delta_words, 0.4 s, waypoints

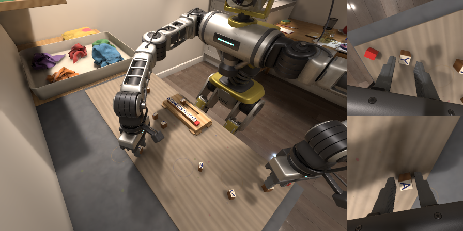R -108 477 286, -1 100 0, -30 0 -95, 32. L 293 444 162, 0 100 0, -99 0 -13, 32. Base. Camera 513, 1 73 68, 100 -2 0

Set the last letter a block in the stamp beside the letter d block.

R right 0 close 32 B500500500
